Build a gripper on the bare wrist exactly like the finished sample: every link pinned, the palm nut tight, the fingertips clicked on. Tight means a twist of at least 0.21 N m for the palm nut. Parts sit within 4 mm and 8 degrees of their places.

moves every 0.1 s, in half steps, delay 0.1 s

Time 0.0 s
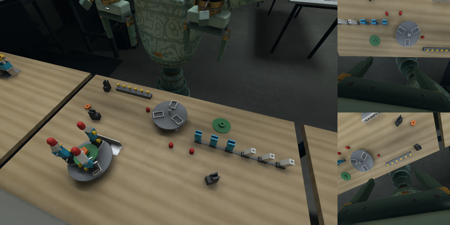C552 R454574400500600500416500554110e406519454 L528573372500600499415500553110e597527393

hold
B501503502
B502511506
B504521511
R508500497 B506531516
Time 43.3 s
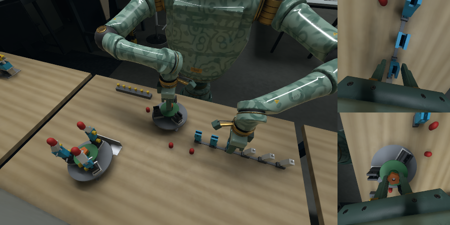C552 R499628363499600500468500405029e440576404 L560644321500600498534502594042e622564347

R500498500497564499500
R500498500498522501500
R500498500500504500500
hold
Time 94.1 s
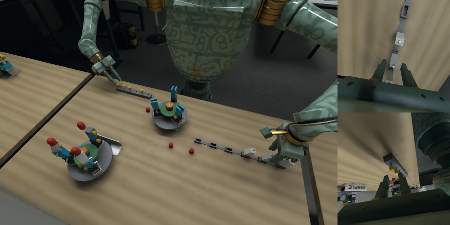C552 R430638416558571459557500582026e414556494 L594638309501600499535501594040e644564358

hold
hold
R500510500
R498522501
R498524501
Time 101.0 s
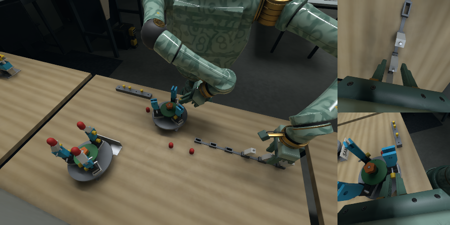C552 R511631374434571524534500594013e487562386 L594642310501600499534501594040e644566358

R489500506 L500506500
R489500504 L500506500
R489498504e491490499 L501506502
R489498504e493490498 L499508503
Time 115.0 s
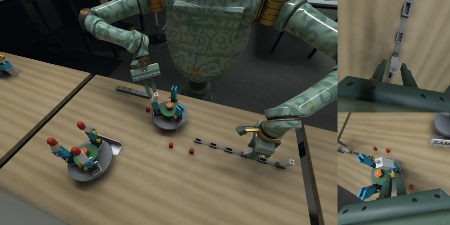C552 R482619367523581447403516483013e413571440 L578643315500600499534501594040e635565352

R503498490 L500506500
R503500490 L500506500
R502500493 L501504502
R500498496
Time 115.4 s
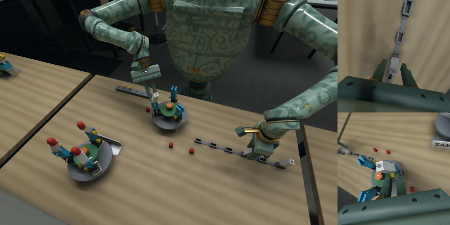C552 R483619365523581447403516483013e414571439 L578644315500600499534501594040e635565352

hold
hold
hold
R500500500500500500500
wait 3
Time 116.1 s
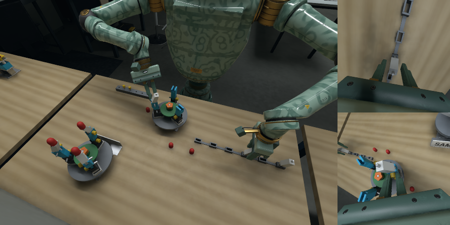C552 R483619365523582447403516483013e414571439 L578645315500600499534501594040e635565352

R500500500
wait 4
R500500500500500500510 L500500500499500498460
R500500500500500500509
hold
hold
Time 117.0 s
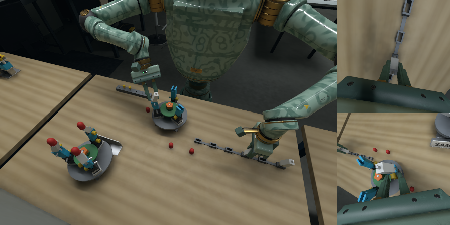C552 R483620365523582447403517483022e414571439 L578645315501600498534501594019e635565352

R500494506 L500492500
R499488513497500499500 L500480500
R490482530500504500500 L495460504500498500500
R479482553505508502500 L486438509502494499500
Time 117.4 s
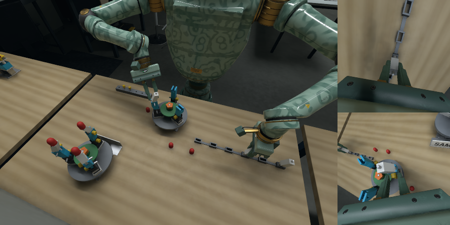C552 R483618366524581447403517482022e413571440 L578643315501600499534501594019e635565352

R463492567520522501500 L469426520504476500500
R442512573541544502500 L441426537506448500500
R433526572559562499500 L425436545508424499500
R436532569566570492500 L424448543509410501500
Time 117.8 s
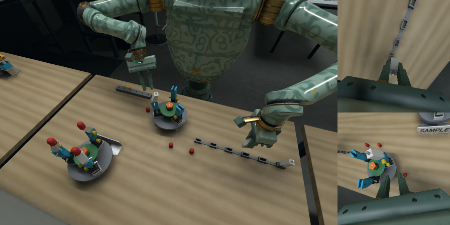C552 R473618381512591461402517510022e410566448 L569627321500600501507499600019e631555349

R445530563567572485500 L428458542510404503500
R451528563566570477500 L431462543510404503500e459458488
R455526562562568466500 L430464541508404505500e465456492
R455524557557568457500 L427466540507402508500
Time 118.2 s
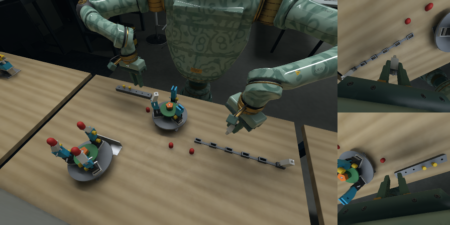C552 R461624395516599502424511565022e409566453 L553618329495600505440493579019e622546347

R457524555550568451500 L426466541505400509500
R457526550542564448500 L427466538504402509500
R459530545531554452500 L429468538502404512500
R463536537517538466500 L431470537502404510500
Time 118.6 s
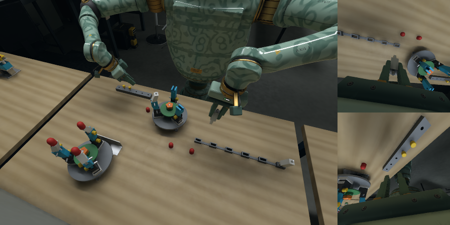C552 R451630406557580517468502595022e409568467 L536610338485599500403485516019e613537346

R474538527507522480500 L427472538500404511500
R488532513503510490500 L419470541497410510500
R495520504 L422476542496426508500
L431488539498452505500
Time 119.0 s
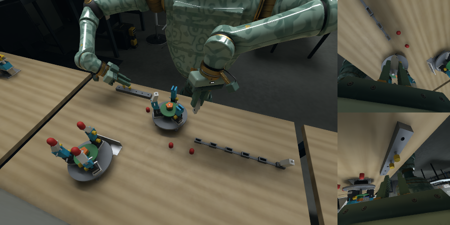C552 R447638411570570512483500599022e409569470 L519604347481597487416477451019e594523350

R501502502 L450500527500476504500
L476510515501490502500
L491514505
R502498499
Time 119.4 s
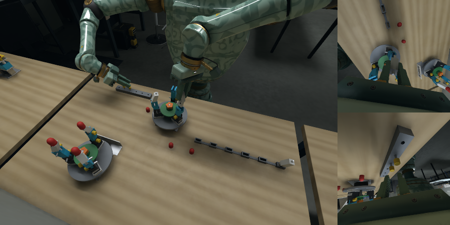C552 R447638411570571512483500599022e409569470 L510605352482597483426475438019e585522352

L501502502
hold
hold
hold
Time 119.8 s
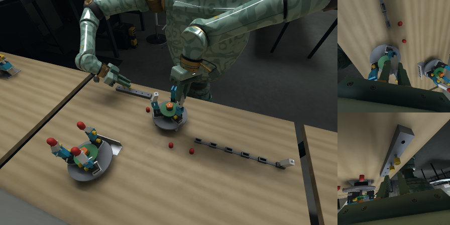C552 R447638411570571512483500599022e409569470 L510606352481597483426475438019e585522352

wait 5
L502500499
hold
hold
hold
R500500500500500500504 L501500502
R500502500 L501506502
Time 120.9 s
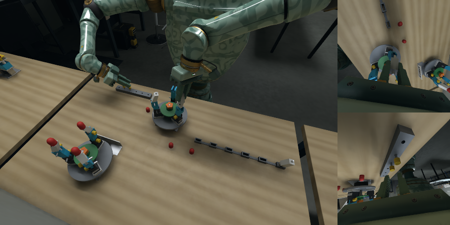C552 R447638411570571512483500599023e409569470 L510606352481597483426475438019e585522352

R500504500 L501508502
R500506500 L503506503503500497500
R501506502 L506502504508500493500
R501506502 L503502503510500488500
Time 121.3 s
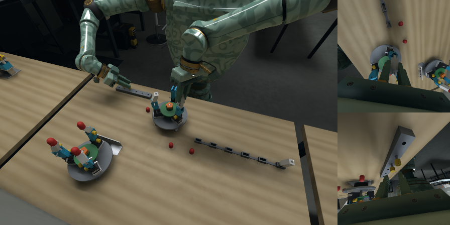C552 R447639411570571512483500599026e409570469 L510607352483597485425477437019e584523351

R500506500 L497502499512500487500
R500504500 L497506497512500487500
R502502499 L497506497508500488500
R503502501 L495504498507500491500
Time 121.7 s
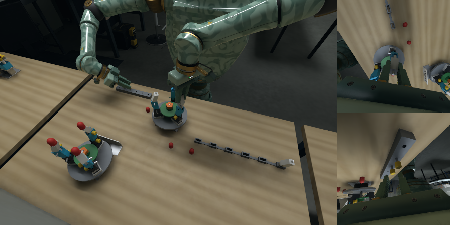C552 R446641411570571512483500599026e409570469 L510608351493599493424490436019e580525351

R501502502 L495504498508500493500
R501504502 L497506497506500493500
R500504500 L497508499504500494500
R500504500 L498510501
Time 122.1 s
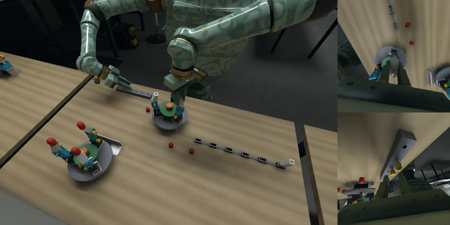C552 R447642411570571512483500599026e410571469 L509609351499600498424498436019e576528351

R500504500 L500510500
R501506502 L502510499500500500500
R501506502 L502510499
L500508500
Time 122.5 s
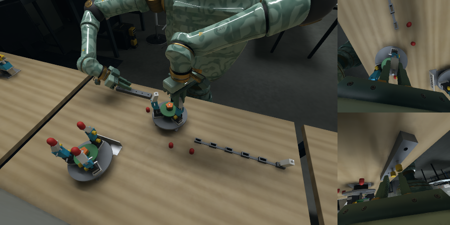C552 R447643411570571512483500599026e410571469 L509612351500600499423499436019e576530351

R500500500
hold
hold
R502500499498500501475 L501500502500500500521
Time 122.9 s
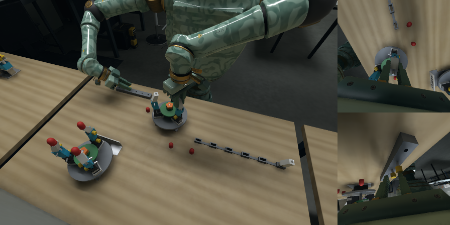C552 R447643411570571512483500599026e410571468 L509613351500600499423499436019e575530351

hold
hold
L502500499
R500492500 L502494499
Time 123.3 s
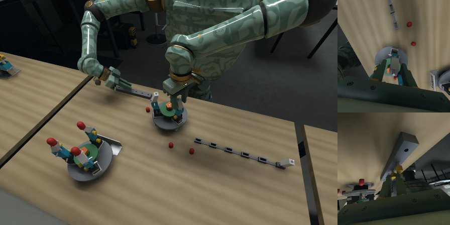C552 R447643411570571512483501599013e410571469 L509613351500600499423499436040e575530351

R500478500 L500480500
R501460502 L506462498
R502438499 L517444494
R510422486501504502500 L540442483500498500500
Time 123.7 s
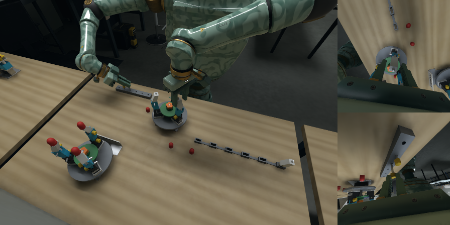C552 R447635411569571511483501599013e409568471 L510605350500600499423499436040e578525352

R525416459501514508500 L575460466500494500500
R538418437501532519500 L600482454500490500500
R543420420501554532500 L613498447502486499500
R539426417505568541500 L613510449502484499500
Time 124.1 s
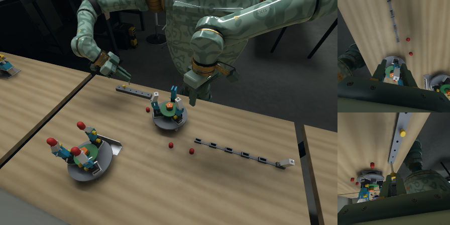C552 R453617398558581497507499600013e409564470 L530600341499600499428499430040e598522350

R535436423511576545500e496488444 L608518451499482498500
R531444429517582545500e501484406 L607522449499480498500
R531444429525586544500 L611528448499478498500
R535446427533588541500 L613532449500478500500
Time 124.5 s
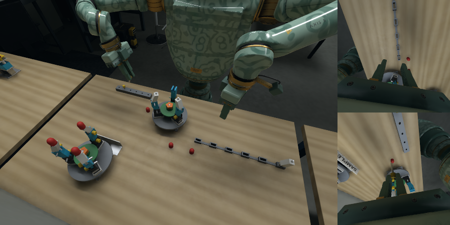C552 R460604382521597485563499577013e409560449 L554605330499600499440499420040e619526351

R540452429539586535500 L609534450500480500500
R546456429545588528500 L609538448499480498500e575544517
R551464432550586520500 L605540450499480498500e568554517
R556476432551584511500 L606542452500480500500e563558519
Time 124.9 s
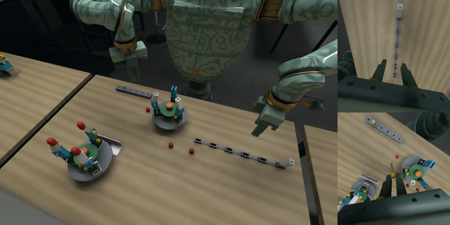C552 R468595368499600508595499530013e420552422 L575612320499600499451499413040e633533354

R564490431552586502500 L606546452500480500500e557556521
R568508430551584494500 L602550453499484498500
R567532434548582486500 L593554457497488499500
R562552443540576481500 L576554463497492499500
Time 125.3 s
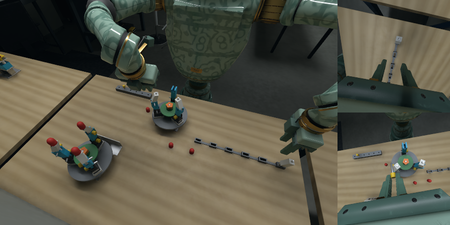C552 R484595350520587545591500459013e450551394 L601624308499600500464499407040e646546359

R556572451532566477500 L552554474e510540505
R548584458524554478500 L531554486500498500500e502534499
R540586474515538484500 L515544494
R530574489507520491500 L501528497
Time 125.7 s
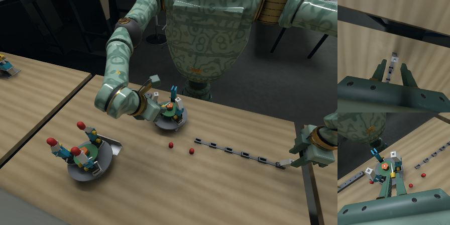C552 R495611341551572547567500426013e469565388 L609636304500600500466500406040e647553359

R519554499e530530501 L498514501497500499500
R515528507499502498500e481520507
R508510505499502498500 L499498503
hold
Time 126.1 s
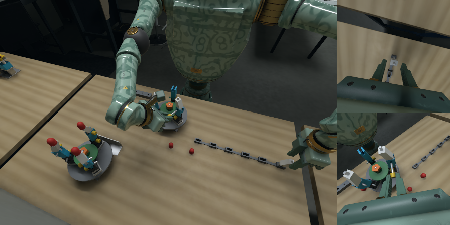C552 R498619342554571545565500424013e471569388 L609638304500600499466499406040e647554359

R501502502
hold
hold
hold
hold
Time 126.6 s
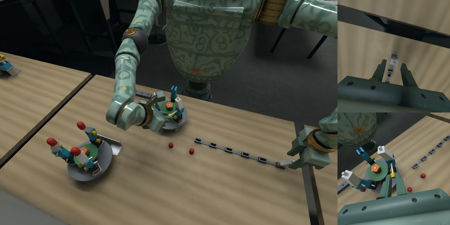C552 R499619342554571545564500423013e470569389 L609638304500600499466499406040e647554359

hold
R501498504 L500500500
R505498507499500503500 L500504500
R505498509 L500506500
R507500508 L501506502
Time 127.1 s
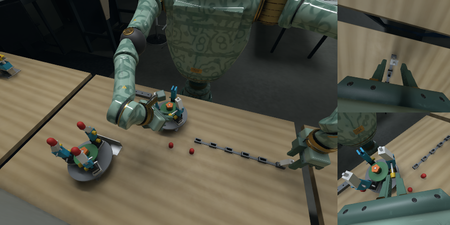C552 R499619342554571545564500423013e467570389 L609638304500600499466499406040e646554359

R509500507 L501506502
R510498509 L500508500
R508498510 L498506501
R507498508 L498506501
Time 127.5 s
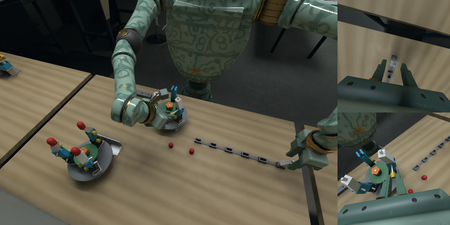C552 R501619344553572545564500423013e462572391 L609640304500600499466499406040e646555358

R507498508 L501506502
R510498509 L501506502
R510500509 L500506500
R507500508 L500506500
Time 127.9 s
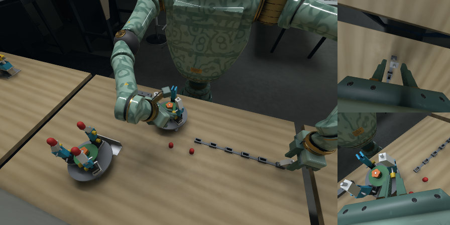C552 R503619346553572545564500423013e460573392 L609642304500600499466499406040e646555358

R507500508 L500506500
R509498507 L500506500
R509498507 L499506503
R510498509 L499506503
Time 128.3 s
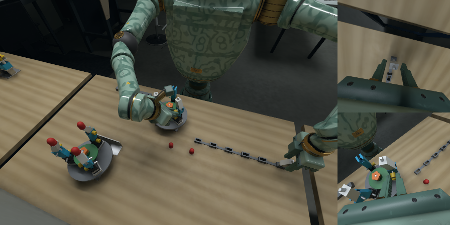C552 R505619347554572545564500423013e459575393 L609643304500600499466499406040e645556358

R507498508 L501506502
R504500505
hold
hold
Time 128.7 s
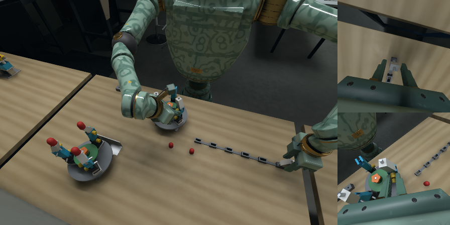C552 R506619348554572545564500423013e458575394 L609645304500600499466499406040e645556358

R501498504500500500510 L500498500500500500460
R501498504500500500509
R501500502
hold
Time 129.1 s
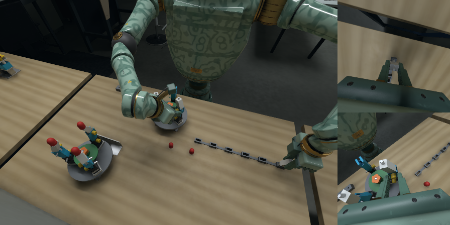C552 R506619348554572545564500423022e458575394 L609644304500600499466499406019e645556357

R497498499 L501498502
R491490493 L501484502
R479480484 L497468503
R457462476497504503500 L487452511500502500500
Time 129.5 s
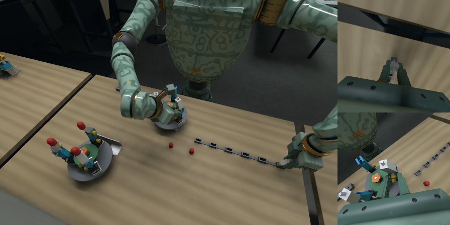C552 R505618347554572545564500423022e459573393 L609642304500600499466499406019e646555358

R440448476494510507500 L473442519
R435450499490520514500 L459450528500506500500
R440462523487530522500 L449466536500512500500
R442466533486534525500 L443472541500514500500
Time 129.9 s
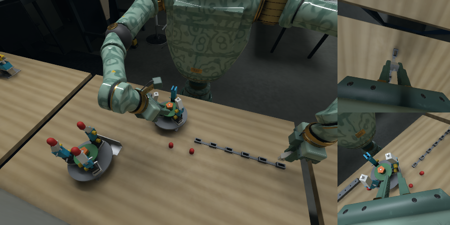C552 R494609344553576537558500418022e452568395 L603633308500600498464498407019e647552359

R440478544485544533500 L433470549498522501500
R432494558483560547500e409520588 L420468556495536504500
R424508571488572558500 L409464564495546504500e477480485
R421520579494578564500 L398462570496554506500e467476480
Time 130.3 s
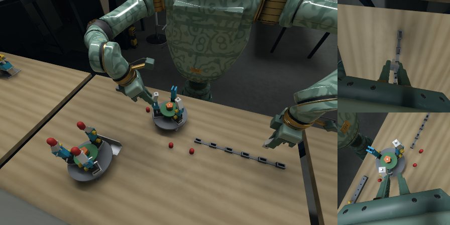C552 R478605355533594507518500402022e426571416 L586625319498600495444495418019e644547357

R421530585506578566500 L396464571494558507500
R424534588516578565500e475454524 L396466571495558508500
R426540594526580563500e487436500 L395468572497560510500
R428540598538580561500e501426485 L392466571497562510500
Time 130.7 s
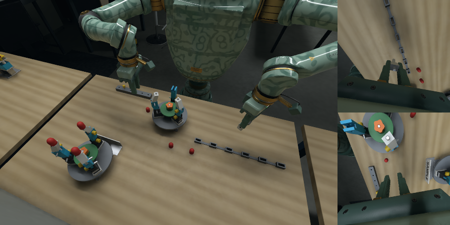C552 R461612374487599505459500409022e419562424 L563618335491599493414489450019e634544352

R433540600546582555500e512442476 L393464572497560510500
R439540600552580547500e515472477 L396466575500558511500
R444546600555576539500e505506492 L394468576502560510500
R446552600553568527500 L391468575502558510500
